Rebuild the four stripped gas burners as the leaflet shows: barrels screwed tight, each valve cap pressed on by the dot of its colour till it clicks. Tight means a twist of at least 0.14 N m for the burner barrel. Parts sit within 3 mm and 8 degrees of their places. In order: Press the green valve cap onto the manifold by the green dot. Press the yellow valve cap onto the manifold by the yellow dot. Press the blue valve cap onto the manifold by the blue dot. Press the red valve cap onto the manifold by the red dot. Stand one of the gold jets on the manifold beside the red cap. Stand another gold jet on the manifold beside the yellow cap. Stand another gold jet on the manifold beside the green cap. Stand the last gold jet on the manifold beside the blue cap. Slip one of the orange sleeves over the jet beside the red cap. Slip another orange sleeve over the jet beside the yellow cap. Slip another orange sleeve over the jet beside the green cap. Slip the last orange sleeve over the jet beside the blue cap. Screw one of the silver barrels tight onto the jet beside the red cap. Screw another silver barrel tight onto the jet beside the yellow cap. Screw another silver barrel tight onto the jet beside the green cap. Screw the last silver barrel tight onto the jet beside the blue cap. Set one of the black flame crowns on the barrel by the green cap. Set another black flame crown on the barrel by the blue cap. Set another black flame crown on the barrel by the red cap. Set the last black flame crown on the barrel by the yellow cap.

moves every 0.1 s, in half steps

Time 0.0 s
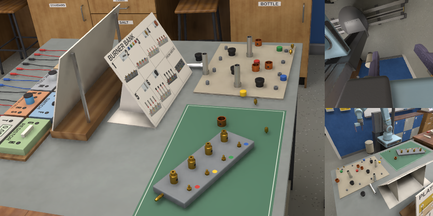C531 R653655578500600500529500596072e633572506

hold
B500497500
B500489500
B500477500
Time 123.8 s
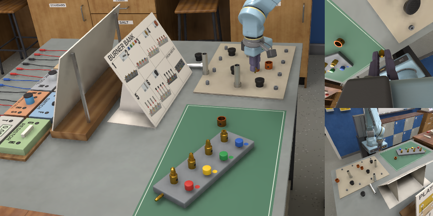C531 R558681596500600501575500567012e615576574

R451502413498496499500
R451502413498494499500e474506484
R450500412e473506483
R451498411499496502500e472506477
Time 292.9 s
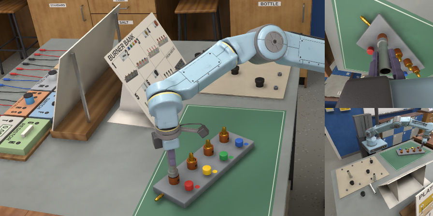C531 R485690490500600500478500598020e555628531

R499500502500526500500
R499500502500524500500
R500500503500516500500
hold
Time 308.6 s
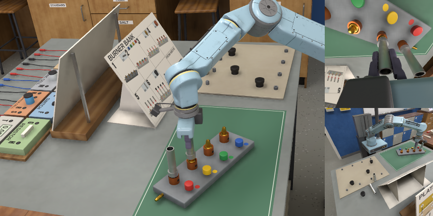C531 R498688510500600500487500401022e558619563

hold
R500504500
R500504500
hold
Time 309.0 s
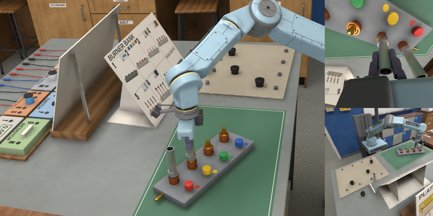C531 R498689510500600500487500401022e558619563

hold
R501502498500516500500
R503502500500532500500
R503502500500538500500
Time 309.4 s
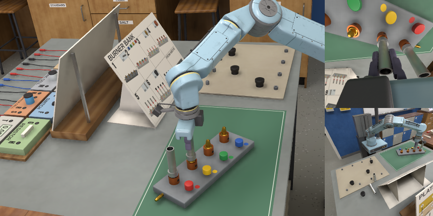C531 R499689510500600500476500403022e558619563

R504502498500540500500
R504502498500540500500
R504502498500538500500
R504500498500538500500e500500500
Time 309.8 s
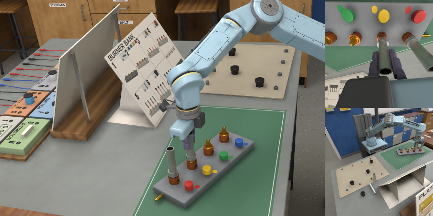C531 R499689510500600500451500413022e559617562

R502500497500538500500
R502502497500538500500
R502502497500538500500
R502502497500540500500
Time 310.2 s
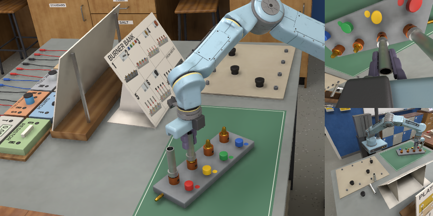C531 R500689510500600500425500433022e559617561

R502502497500538500500
R502502497500538500500
R502502497500538500500
R501502496500538500500
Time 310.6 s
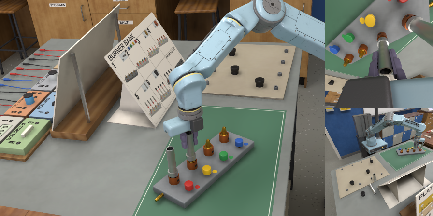C531 R501689509500600500409500458022e560615560

R501502496500540500500e500500497
R501502496500540500500
R501502496500538500500
R501502496500538500500
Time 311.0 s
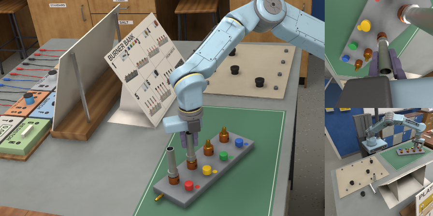C531 R501689508500600500401500483022e560615559

R501502496500538500500
R501502496500538500500
R501502496500538500500
R501502496500538500500
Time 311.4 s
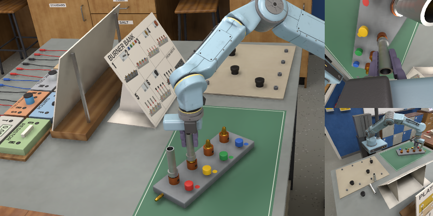C531 R501689507500600500401500516022e561614557

R501500496500538500500
R501502496500538500500e500502497
R498502496500540500500
R498502496500540500500
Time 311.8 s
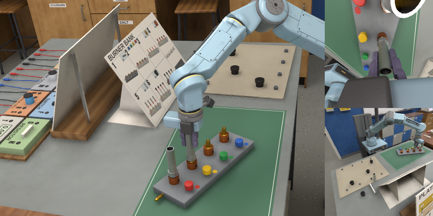C531 R501689507500600500410500544022e561614556

R498502496500538500500
R497502498500538500500
R497502498500538500500
R497502498500540500500
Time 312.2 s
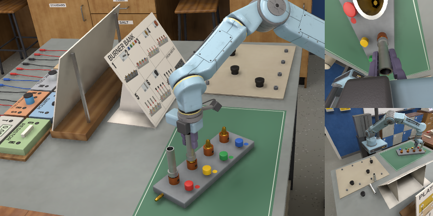C531 R501689506500600500427500569022e561613554

R497500498500538500500
R497500498500538500500
R497500498500538500500
R497500498500538500500
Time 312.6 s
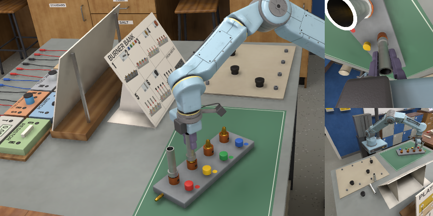C531 R500689505500600500447500585022e562612552

R497500498500540500500e498502496
R497500498500540500500
R497500498500538500500
R497500498500538500500
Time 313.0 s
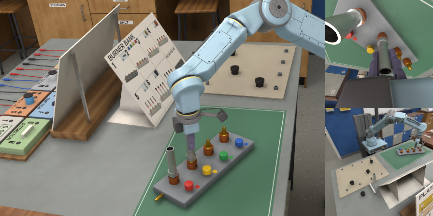C531 R499689505500600500478500598022e562612550

R496500499500538500500
R497500500500538500500
R497502500500538500500
R497502500500540500500
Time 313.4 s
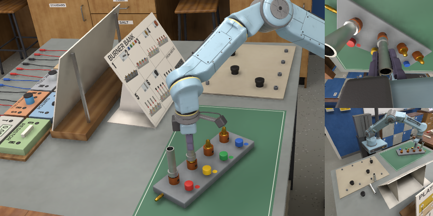C531 R498689505500600500508500600022e562612548

R497500500500538500500
R497500500500538500500
R497500500500540500500
R497500500500540500500e500500497
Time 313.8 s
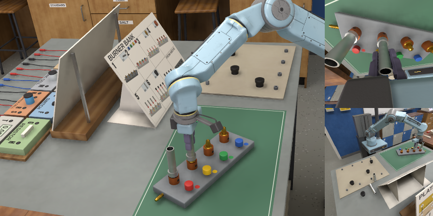C531 R498689505500600500537500593022e563611546

R499500502500538500500
R499500502500538500500
R499500502500538500500
R499500502500538500500
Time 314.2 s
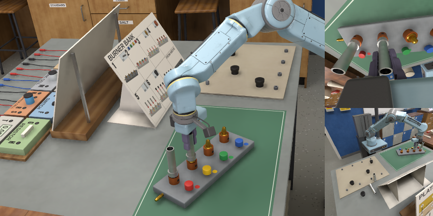C531 R497690505500600500559500581022e563611545

R499502502500538500500
R499502502500540500500
R499502502500540500500
R500502503500538500500
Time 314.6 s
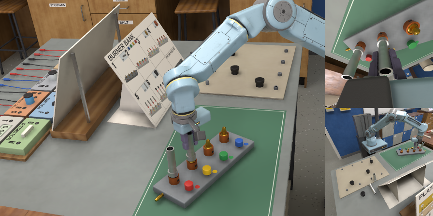C531 R496690506500600500583500556022e563610543

R500502503500538500500
R500502503500538500500
R500502503500538500500e500500500
R500502503500538500500
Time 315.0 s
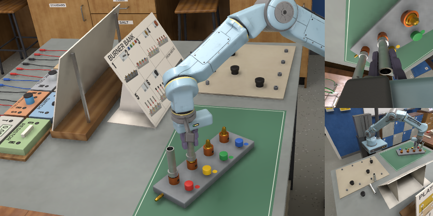C531 R496690506500600500595500530022e564610542

R500502503500540500500
R500502503500538500500
R500502503500538500500
R500502503500538500500
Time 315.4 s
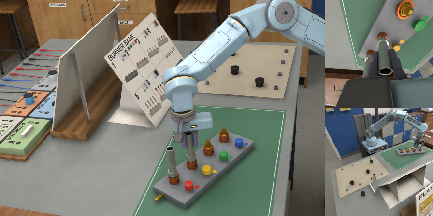C531 R496690507500600500600500501022e564610541

R500502503500540500500
R500502503500538500500
R500502503500538500500
R500502503500538500500
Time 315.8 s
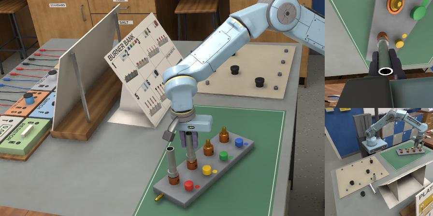C531 R496690508500600500597500475022e565609539

R502502501500538500500
R503502502500538500500
R503502502500540500500
R503502502500538500500e501498498
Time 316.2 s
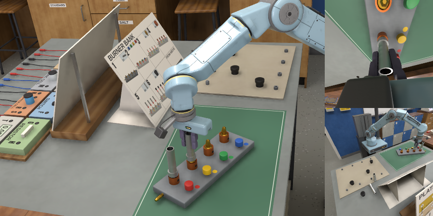C531 R496690509500600500583500445022e566608537

R503502502500538500500
R503502502500538500500
R503502502500540500500
R503502502500538500500
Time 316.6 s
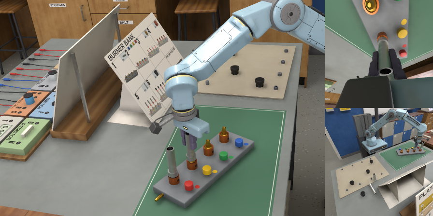C531 R496690509500600500563500422022e567607536

R503502502500538500500
R504502501500538500500
R504502501500536500500
R503502500500522500500
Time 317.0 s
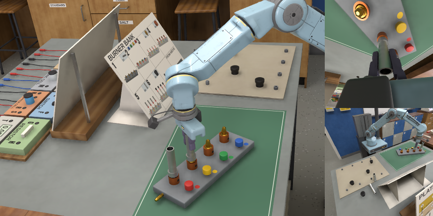C531 R497690510500600500539500408022e568606534

hold
hold
R501502498500500500514
R501502498500500500509
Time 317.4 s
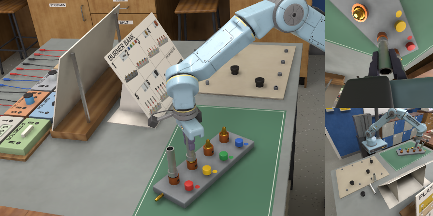C531 R497690510500600500535500406023e568606534

R501502498
hold
R500500500500498500500
R499500502500490500500
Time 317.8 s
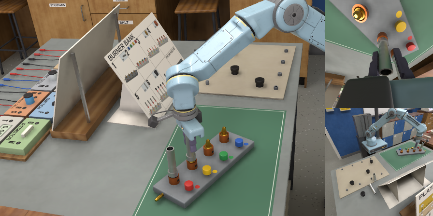C531 R497690510500600500536500407031e568606534

R496500502500482500500
R494498501500472500500
R494498498500466500500
R496498499500462500500
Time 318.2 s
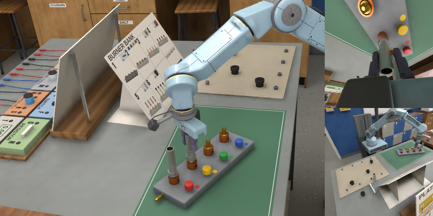C531 R496690510500600500556500417031e567607535

R496498499500462500500e492506514
R495498497500462500500e492506514
R496500495500462500500
R498502496500462500500
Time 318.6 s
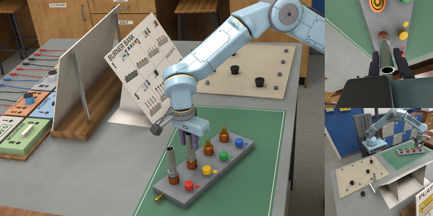C531 R495689509500600500575500434031e566608538

R498502496500462500500
R499500494500462500500
R499500494500462500500
R500500497500462500500
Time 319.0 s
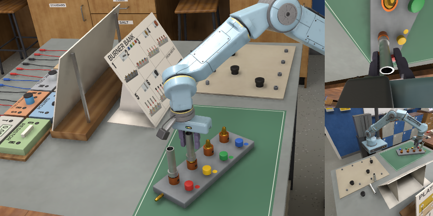C531 R495689508500600500593500462031e565609539

R500500497500462500500
R498500496500462500500
R499500494500462500500
R501500496500462500500
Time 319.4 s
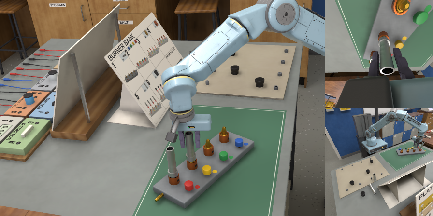C531 R495690507500600500600500491031e564610540

R501500496500462500500
R499500494500462500500
R499500494500462500500e495506511
R502500494500464500500e495506511
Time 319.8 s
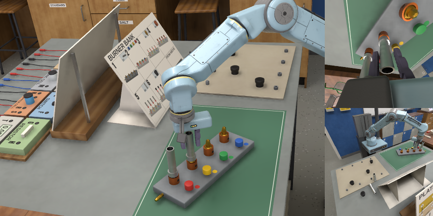C531 R495689506500600500598500520031e563610541

R502500497500462500500
R502500497500462500500
R502500497500462500500
R502502497501462498500
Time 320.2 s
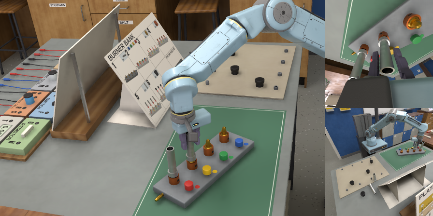C531 R496689506500600500588500548031e563611543

R503502495500462500500
R503500495500462500500
R504498498500462500500
R502498497500462500500
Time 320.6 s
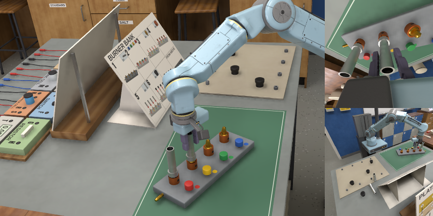C531 R496690505500600500573500569031e562611544

R502500497500462500500
R502500497500462500500
R504500498500462500500
R504500498500462500500
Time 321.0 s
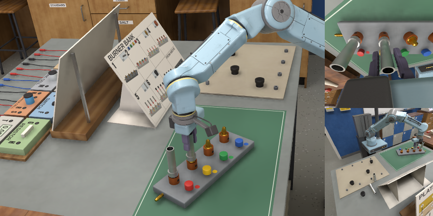C531 R497689504500600500547500588031e562612545

R504500498500462500500e496502512
R506500499500462500500e498502513
R506502499500462500500e500502510
R506500499500462500500e500502507
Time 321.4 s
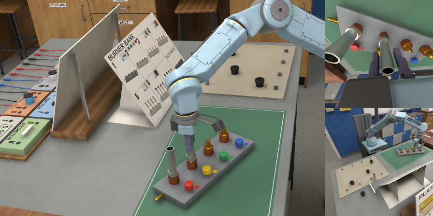C531 R498690504500600500519500598031e562612547

R506500499500462500500e499500509
R504500501500462500500
R504502501500462500500
R506500502500462500500
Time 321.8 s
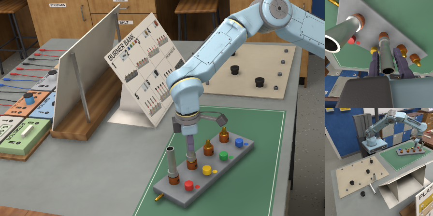C531 R499690504500600500490500599031e562612549

R506500502500462500500
R504500501500464500500
R504500501500464500500
R503500502500462500500
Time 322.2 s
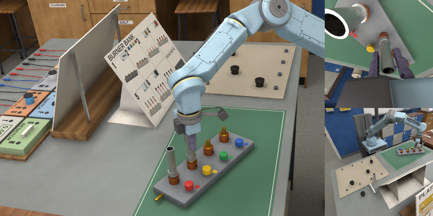C531 R500689504500600500462500592031e562612550

R503500502500462500500
R503500502500462500500
R503500502500462500500
R502500504500462500500
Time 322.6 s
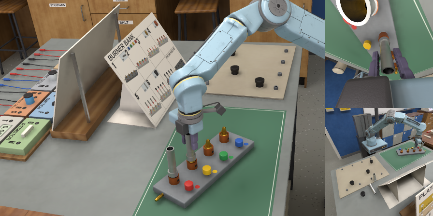C531 R501690505500600500437500577031e562612552

R502500504500462500500e498504516
R504500505499462502500
R504502505500462500500
R503500502500462500500
